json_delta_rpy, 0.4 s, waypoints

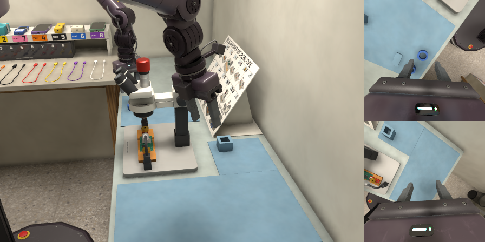R 619 -198 266, 26 0 -97, 57 -81 15, 60. L 417 393 100, 0 -1 -100, -90 -43 0, 56. Base. Camera 478 -889 655, 10 86 -49, 99 -12 -1

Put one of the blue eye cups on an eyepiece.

{"right": {"position": {"x": -0.4, "y": -0.5, "z": 0.4}, "rotation": {"roll": 0.1, "pitch": 0.0, "yaw": 0.0}}, "left": {"position": {"x": 1.2, "y": 4.4, "z": -41.7}, "rotation": {"roll": -0.1, "pitch": 0.1, "yaw": 0.0}}, "base": {"forward": -0.2, "left": 0.0, "turn_left": 0.0}}
